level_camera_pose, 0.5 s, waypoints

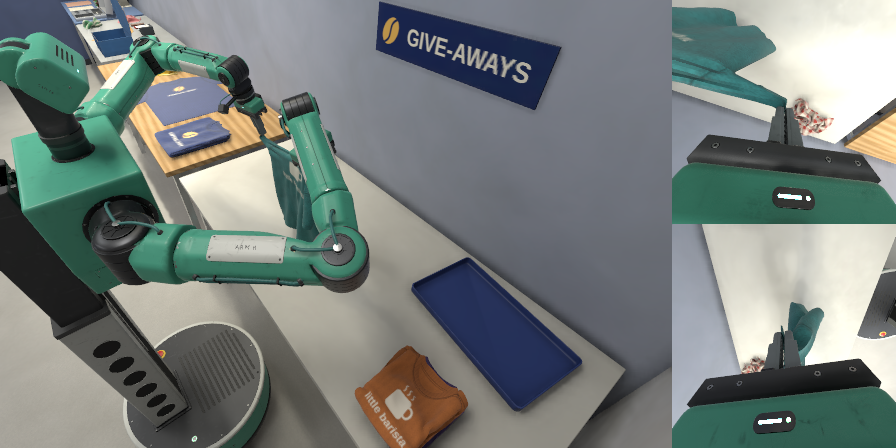R -42 545 773, 20 96 18, -65 27 -71, 4. L -253 559 1052, 23 96 12, -71 9 70, 2. Base. Camera 950, 0 69 73, 100 0 0
R489636443520596518435527429004 L437640513523596512429509570002 B500500500

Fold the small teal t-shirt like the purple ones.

R484647438520596517435526429000 L432657508522597513428507569000
